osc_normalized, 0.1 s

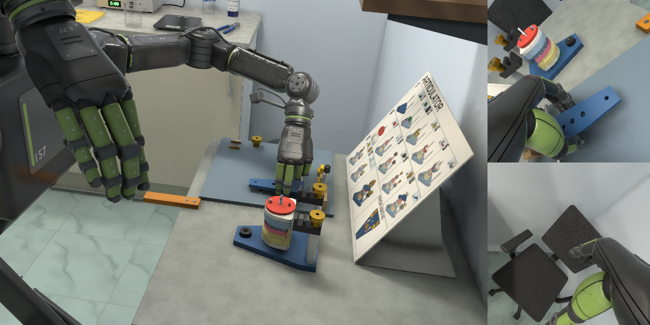R 357 -308 379, 0 0 -100, 86 -51 0, 96, tips 15 -12 123, 21 106 124, 4 106 125, -13 107 122, -28 104 102. L 492 269 30, 0 0 -100, -9 100 0, 37, tips 15 -20 124, 23 -72 125, 6 -73 125, -10 -40 59, -21 -39 54. Base. Camera 583 -726 645, -16 85 -49, 97 22 7

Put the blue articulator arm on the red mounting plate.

[0.000, 0.000, 0.000, 0.000, 0.000, 0.000, -1.00, 0.000, 0.000, 0.000, 0.000, 0.000, 0.000, 0.000, 0.000, 0.000, 0.000, 0.000, 0.000, 0.000, 0.000, 0.000, -0.001, 0.001, 0.009, 0.000, 0.000, 0.000, 0.53, 0.000, 0.000, 0.000, 0.000, 0.000, 0.000, 0.000, 0.000, 0.000, 0.001, -0.005, -0.008, -0.003, -0.007, -0.008, 0.000, 0.000, 0.000]
